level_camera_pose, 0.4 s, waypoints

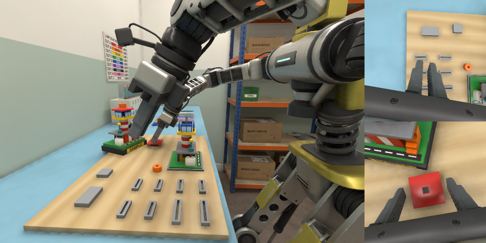R -111 228 718, -50 87 2, 5 0 100, 72. L -81 87 319, -48 87 12, 25 1 97, 10. Base. Camera 274, 0 22 98, 100 0 0
R472557430450587502505500600072 L480522330452587512525501597010 B500500500

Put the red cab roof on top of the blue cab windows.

R472560429450587503506500600072
